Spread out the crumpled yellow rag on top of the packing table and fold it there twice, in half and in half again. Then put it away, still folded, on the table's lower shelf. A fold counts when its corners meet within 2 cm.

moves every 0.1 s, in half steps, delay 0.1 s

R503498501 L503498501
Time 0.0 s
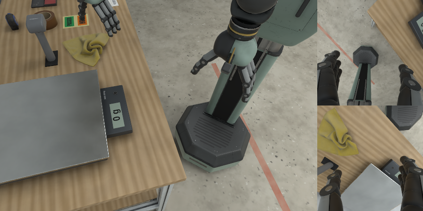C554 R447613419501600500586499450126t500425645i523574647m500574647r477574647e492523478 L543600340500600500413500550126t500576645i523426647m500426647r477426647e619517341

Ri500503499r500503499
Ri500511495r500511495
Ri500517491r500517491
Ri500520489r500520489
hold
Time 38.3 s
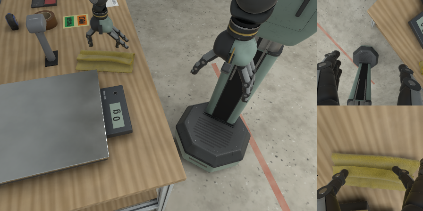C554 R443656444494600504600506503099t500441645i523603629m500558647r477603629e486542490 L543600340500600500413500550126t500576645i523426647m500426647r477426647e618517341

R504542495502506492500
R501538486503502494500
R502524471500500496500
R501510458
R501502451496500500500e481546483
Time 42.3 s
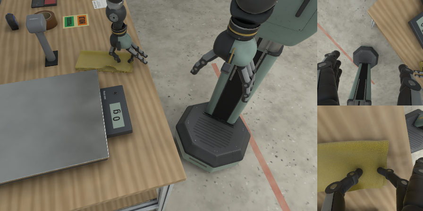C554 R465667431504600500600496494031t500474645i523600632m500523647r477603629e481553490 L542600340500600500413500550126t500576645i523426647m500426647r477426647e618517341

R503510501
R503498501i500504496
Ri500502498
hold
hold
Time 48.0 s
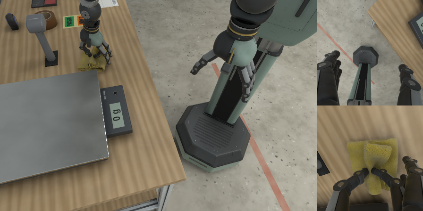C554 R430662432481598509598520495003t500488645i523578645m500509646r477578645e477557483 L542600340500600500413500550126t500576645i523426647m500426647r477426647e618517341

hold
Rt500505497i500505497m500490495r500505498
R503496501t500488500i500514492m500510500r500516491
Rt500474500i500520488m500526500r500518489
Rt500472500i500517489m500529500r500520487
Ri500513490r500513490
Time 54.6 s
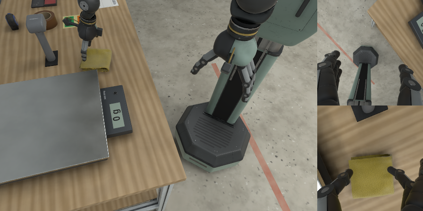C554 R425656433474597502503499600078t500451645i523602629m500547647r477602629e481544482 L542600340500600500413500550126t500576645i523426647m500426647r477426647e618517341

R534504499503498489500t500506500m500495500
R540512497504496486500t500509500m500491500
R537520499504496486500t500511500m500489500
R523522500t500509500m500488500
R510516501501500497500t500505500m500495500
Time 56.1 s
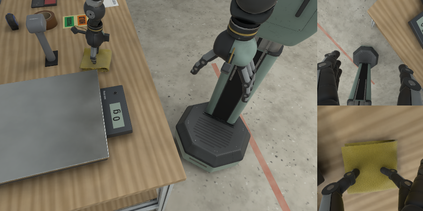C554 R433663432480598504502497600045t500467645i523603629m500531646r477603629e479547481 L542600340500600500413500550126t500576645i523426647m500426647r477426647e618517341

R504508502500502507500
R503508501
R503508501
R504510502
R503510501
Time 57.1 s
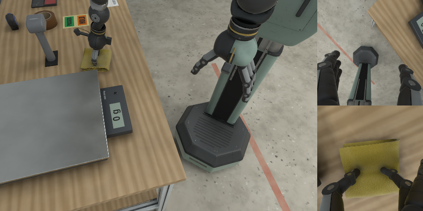C554 R433667432476597503503498600045t500468645i523603629m500531646r477603629e479550482 L543600340500600500413500550126t500576645i523426647m500426647r477426647e618517341

Rm500500501
Rt500498501
R504500502t500501501m500499501
R504502502t500504501m500495500
Rm500494500
R504504502t500505500
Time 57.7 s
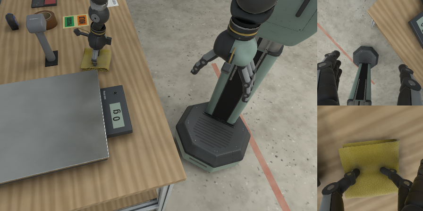C554 R433667432476597503503498600042t500469645i523603629m500529647r477603629e479550482 L543600340500600500413500550126t500576645i523426647m500426647r477426647e618517341

Rt500506500m500494500
Rt500506500m500494500
Rt500506500m500494500
R502504503t500506500m500494500
Rt500506499m500494499
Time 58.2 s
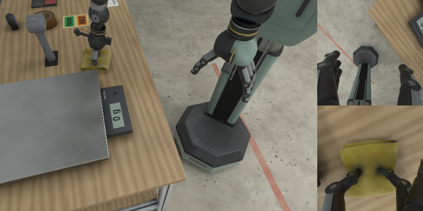C554 R433667432476597503503498600032t500473645i523603629m500524647r477603629e479550482 L543600340500600500413500550126t500576645i523426647m500426647r477426647e618517341

Rt500506499m500493499
R505504504t500506500
Rm500494500
R505504504t500505500m500495500
Rt500501500m500494500
R505506504m500493499
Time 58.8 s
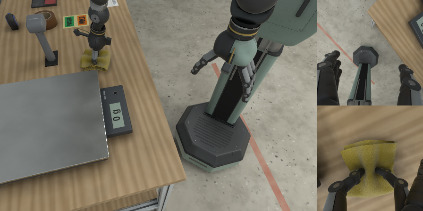C554 R433667432476597503503498600021t500479646i523603629m500518647r477603629e479550482 L543600340500600500413500550126t500576645i523426647m500426647r477426647e618517341

Rm500493499
Rt500506498i500499501m500493497r500499501
Rt500511496i500495504m500486494r500497503
Rt500515495i500494505m500480491r500493506
R505504504t500514495i500494505r500492506
Ri500494505r500493506
Ri500494505r500494505
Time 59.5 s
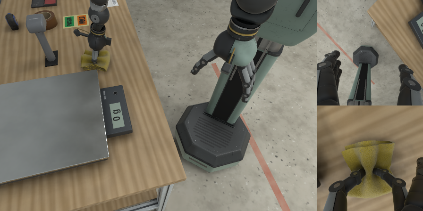C554 R433667432476597503503498600012t500482644i523598633m500512645r477597634e478550481 L543600340500600500413500550126t500576645i523426647m500426647r477426647e618517341

Ri500493505r500493504
Ri500493505
Ri500494504
R506498506i500494504r500501499
R511480507
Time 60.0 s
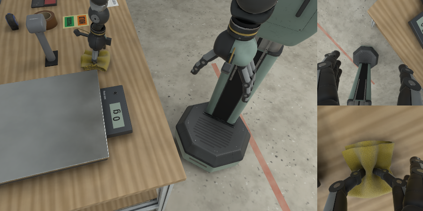C554 R433667432476597503503498600012t500482644i523589640m500512645r477585643e478550481 L543600340500600500413500550126t500576645i523426647m500426647r477426647e618517341

R518456510
R529434518501500497500
R546426527500504496500
R558438536497508490500
R568454546495510487500 L505498501
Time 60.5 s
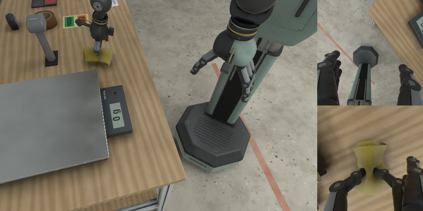C554 R439655436478597503504498600012t500483644i523585642m500512645r477584643e485538485 L542600340500600500413500550126t500576645i523426647m500426647r477426647e619517341

R575472553494510482500 L508498502500494500500
R583484558492512479500 L514500504500488500500e508494502
R589490561491514477500 L523500503500484500500e517488502
R591490560492514479500 L531498505500480500500e520492495
R589492561492514479500e555470530 L533498504500478500500
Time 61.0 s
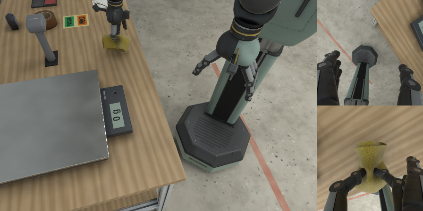C554 R460648450494600498515502599011t500483644i523585642m500512645r477584643e500526497 L545600341500600500410500543126t500576645i523426647m500426647r477426647e621515340

R588498560492516479500 L532498502500476500500
R588506560492518479500 L530498503500476500500
R585514559493518481500 L529500506500478500500
R584524560493518483500 L529500506500478500500
R583534558494520485500 L531498505500478500500e521492497
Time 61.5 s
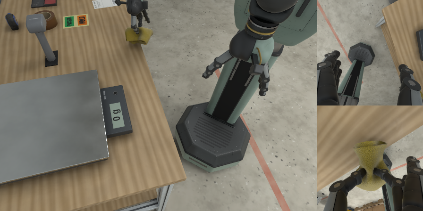C554 R486649467513599490533505594011t500483644i523585642m500512645r477584643e517520507 L553600342500600500402500520126t500576645i523426647m500426647r477426647e629515335

R579544551497518490500 L533498504500476500500e525484504
R571554542500514496500 L530498503500478500500
R561570534505510501500 L523500503500482500500
R552582525510506508500 L515500503500488500500
R543590519513502514500 L510500501
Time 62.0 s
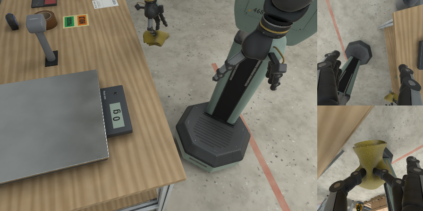C554 R503663478517598487545505589011t500483644i523585642m500512645r477584643e518525512 L560600343500600500400500502126t500576645i523426647m500426647r477426647e634514335

R537590515514502515500
R530572512513500514500 L503498501
R522550510511500510500e464552502
R514524504506500506500
R505506501t500511496m500483493
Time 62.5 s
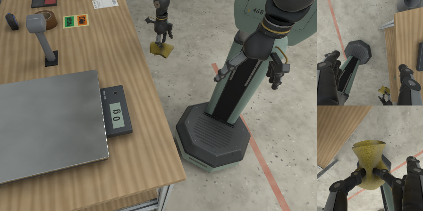C554 R512683482506600497545500589011t500483644i523585642m500512645r477584643e506541514 L560600343500600500400500500126t500576645i523426647m500426647r477426647e635514334

hold
hold
Rt500512496m500483492
hold
R502500499 L504498502
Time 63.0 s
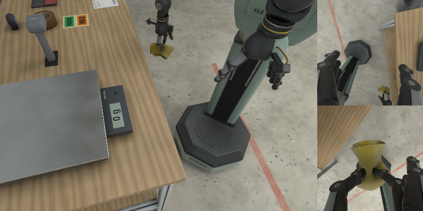C554 R512684482505600498545500589011t500483644i523585642m500512646r477584643e505542514 L561600343500600500400500500126t500576645i523426647m500426647r477426647e635514334

R502500499 L506498503
hold
hold
hold
L503498501
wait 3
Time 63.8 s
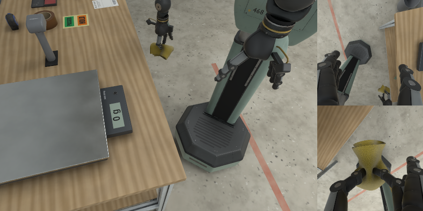C554 R512685482505600498545500589010t500484644i523585642m500512646r477584643e505542514 L561600343500600500400500500126t500576645i523426647m500426647r477426647e635514334

R501500502
R501504502e500506500 L503504501e498504504
R503510501e500512500 L503510501e498510504
R503516501e500518500 L503516501e497518502
R503522501e500524500 L503522501e498524501
R503528501e500530500 L503530501e498532501
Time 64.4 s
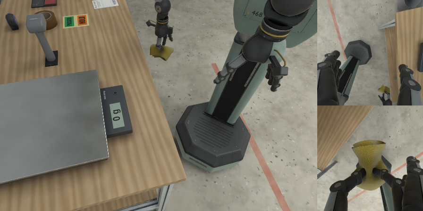C554 R512688482505600498545500589010t500484644i523585642m500512646r477584643e505545514 L561603343500600500400500500126t500576645i523426647m500426647r477426647e635516335

R503534501e500536500 L504534500e498538501
R503540501e500542500 L504540502e497542499
R503546501e496548500 L504546502e496544498
R502548499e492550498 L503548501e495546496
R500544500e495546499 L503546501e496544498
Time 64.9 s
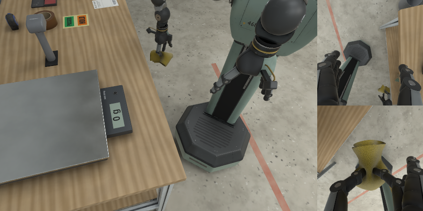C554 R512699482505600498545500589010t500484644i523585642m500512646r477584643e504555514 L561615343500600500400500500126t500576645i523426647m500426647r477426647e635526334

R503538501e499540498 L503540501e498540501
R504540500e499542498 L504540500e498540501
R503540501e500544500 L504540500e498542501
R503540501e500542500 L503540501e496542500
R503536501e500538500 L503536501e497540502
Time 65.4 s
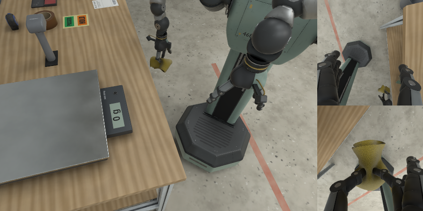C554 R512711482505600498545500589010t500484644i523585642m500512646r477584643e503568514 L561626343500600500400500500126t500576645i523426647m500426647r477426647e635538334

R503538501e500540500 L503538501e497540502
R503540501e498542501 L503540501e497542499
R503540501e497544499 L503542501e497542499
R500536500e500540500 L503538501e498540501
R502536499e500538500 L503536501e497540502
